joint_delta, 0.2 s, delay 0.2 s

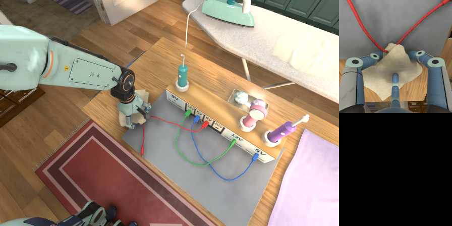R joints -3 52 91 0 33 -137, 547 26 28, 0 0 -100, -77 64 0, 65, tips 0 -39 147, 35 20 146, -37 21 147. Torso joints 322. Base. Camera 364 -270 661, 37 25 -89, 51 -86 -3

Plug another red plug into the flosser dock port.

R500500500499500502485t500509500i494497500m507496500
